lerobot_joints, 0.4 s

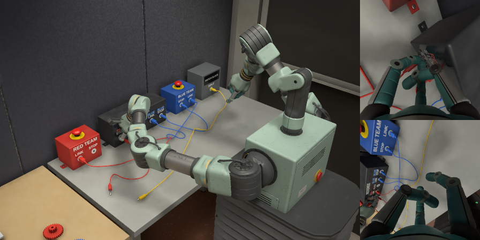R joints 143 -14 139 122 79 49 -111, 505 -336 169, 50 0 -87, -87 0 -50, 33, tips 0 28 102, 20 11 146, -19 12 147. L joints 82 15 -75 60 81 -90 -108, 744 114 56, 50 1 -86, 86 1 50, 8, tips 0 -25 98, 7 -1 145, -3 2 142. Torso joints 276. Base. Camera -412 987 1027, 58 -62 -53, -73 -68 1
{"right_j1.pos": 142.8, "right_j2.pos": -14.3, "right_j3.pos": 139.1, "right_j4.pos": 121.8, "right_j5.pos": 78.8, "right_j6.pos": 49.4, "right_j7.pos": -111.5, "right_grip.pos": 23, "right_thumb_x.pos": 0.0, "right_thumb_y.pos": 28.0, "right_thumb_z.pos": 102.1, "right_index_x.pos": 20.1, "right_index_y.pos": 11.2, "right_index_z.pos": 146.3, "right_middle_x.pos": -19.4, "right_middle_y.pos": 11.7, "right_middle_z.pos": 146.7, "left_j1.pos": 81.7, "left_j2.pos": 14.7, "left_j3.pos": -74.8, "left_j4.pos": 60.2, "left_j5.pos": 81.3, "left_j6.pos": -89.9, "left_j7.pos": -107.6, "left_grip.pos": 6, "left_thumb_x.pos": 0.0, "left_thumb_y.pos": -24.7, "left_thumb_z.pos": 98.4, "left_index_x.pos": 7.2, "left_index_y.pos": -1.4, "left_index_z.pos": 144.9, "left_middle_x.pos": -3.5, "left_middle_y.pos": 2.2, "left_middle_z.pos": 142.2, "t1.pos": 275.6, "forward.pos": 0.0, "left.pos": 0.0, "turn_left.pos": 0.0}

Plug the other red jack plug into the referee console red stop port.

{"right_j1.pos": 142.9, "right_j2.pos": -14.3, "right_j3.pos": 139.1, "right_j4.pos": 121.9, "right_j5.pos": 78.8, "right_j6.pos": 49.4, "right_j7.pos": -111.5, "right_grip.pos": 23, "right_thumb_x.pos": 0.0, "right_thumb_y.pos": 28.0, "right_thumb_z.pos": 102.1, "right_index_x.pos": 19.1, "right_index_y.pos": 10.6, "right_index_z.pos": 145.4, "right_middle_x.pos": -19.2, "right_middle_y.pos": 12.0, "right_middle_z.pos": 146.4, "left_j1.pos": 81.4, "left_j2.pos": 16.5, "left_j3.pos": -75.1, "left_j4.pos": 65.0, "left_j5.pos": 82.0, "left_j6.pos": -92.0, "left_j7.pos": -104.0, "left_grip.pos": 0, "left_thumb_x.pos": 0.0, "left_thumb_y.pos": -28.1, "left_thumb_z.pos": 100.8, "left_index_x.pos": -2.1, "left_index_y.pos": 0.3, "left_index_z.pos": 139.6, "left_middle_x.pos": 2.2, "left_middle_y.pos": 0.9, "left_middle_z.pos": 139.2, "t1.pos": 275.6, "forward.pos": -0.1, "left.pos": 0.0, "turn_left.pos": 0.0}
